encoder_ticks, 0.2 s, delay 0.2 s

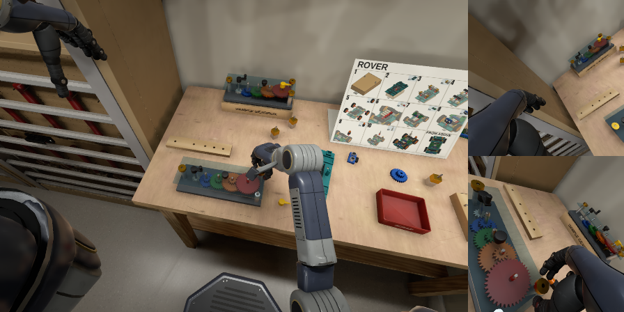R joints -46 19 27 95 2 -76 -17, 475 6 86, 0 0 -100, 82 57 -1, 34, tips 15 23 124, 24 71 125, 7 72 125, -10 40 66, -21 39 59. L joints 70 80 -31 105 75 -115 18, 406 374 434, 0 0 -100, -100 0 0, 96, tips 15 12 123, 21 -106 124, 4 -106 125, -13 -107 122, -28 -104 102. Torso joints 655. Base. Head 12 55. Camera 103 17 685, 56 12 -82, 21 -98 0
1525,2260,2355,3130,2069,1179,1856,34,15,23,124,24,71,125,7,72,125,-10,40,66,-21,39,59,2844,2956,1693,3244,2897,736,2251,96,15,12,123,21,-106,124,4,-106,125,-13,-107,122,-28,-104,102,655,0,0,2048,2185,2674

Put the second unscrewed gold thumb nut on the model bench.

1365,2308,2360,3071,1639,1111,2512,34,15,22,124,24,72,125,7,72,125,-10,40,65,-21,39,60,2844,2956,1693,3244,2896,737,2250,96,15,12,123,21,-106,124,4,-106,125,-13,-107,122,-28,-104,102,655,0,0,2048,2184,2673
